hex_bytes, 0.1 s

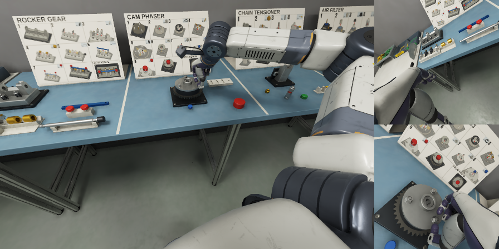R 46 320 544, 0 100 -1, -24 1 97, 11, tips 17 28 107, 18 66 108, 6 43 74, -10 40 66, -21 39 60. L -522 219 17, 0 100 0, 51 0 -86, 96, tips 15 12 123, 21 -106 124, 4 -106 125, -13 -107 122, -28 -104 102. Base. Head -31 46. Camera 383, 0 72 70, 100 0 0

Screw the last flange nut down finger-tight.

800800800800800800F51800800800800800800800800800800800800800800800800800800800800800000800800800800800800800800800800800800800800800800800800800800
